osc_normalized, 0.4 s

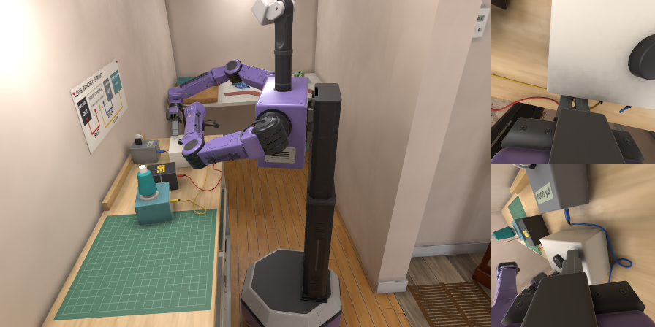R 598 -216 102, -14 70 -70, 15 -69 -71, 0. L 442 -122 47, -1 -1 -100, 31 -95 0, 11. Base. Camera -46 1185 770, 18 -85 -50, -98 -18 -5

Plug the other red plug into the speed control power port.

[0.000, 0.000, 0.000, 0.000, 0.000, 0.000, 0.99, 0.033, 0.017, 0.001, 0.000, 0.000, 0.000, 0.99, 0.000, 0.000, 0.000]
